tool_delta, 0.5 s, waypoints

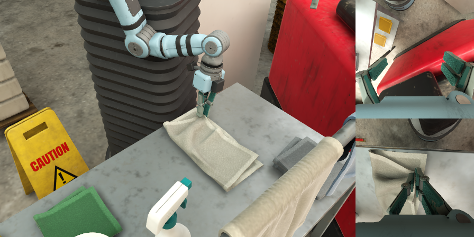R 69 678 724, -13 99 -11, 73 17 66, 3. L 451 451 1013, 0 100 0, 42 0 91, 120. Camera 714, -1 70 71, 100 1 0

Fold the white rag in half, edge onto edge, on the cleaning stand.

R463498499500500524502 L500500500
